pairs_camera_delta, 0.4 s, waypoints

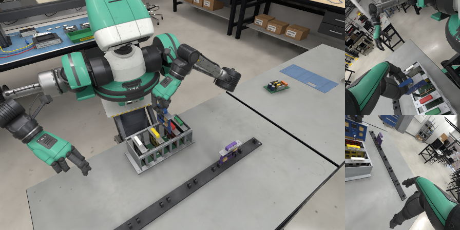R -313 152 653, 3 74 67, 94 21 -27, 96, tips 15 -12 123, 24 105 124, 6 106 125, -9 40 66, -21 39 60. L -38 -29 815, 2 74 68, 82 -40 41, 9, tips 15 -34 125, 24 -58 125, 7 -59 125, -10 -43 56, -22 -42 51. Camera 773, -2 -74 -68

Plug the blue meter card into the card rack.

R: position x=+0 y=+0 z=+0 thumb thumb_x=+0 thumb_y=+1 thumb_z=+1 index index_x=+0 index_y=+0 index_z=+0 middle middle_x=+0 middle_y=+0 middle_z=+0 ring ring_x=+0 ring_y=+0 ring_z=+0 little little_x=+0 little_y=+0 little_z=+0 | L: position x=-4 y=+10 z=+16 rotation rx=+0.0 ry=+0.4 rz=+0.4 grip=-9 thumb thumb_x=+2 thumb_y=-12 thumb_z=-3 index index_x=-1 index_y=+7 index_z=-2 middle middle_x=-1 middle_y=+6 middle_z=-3 ring ring_x=+0 ring_y=+0 ring_z=+0 little little_x=+1 little_y=+0 little_z=+0
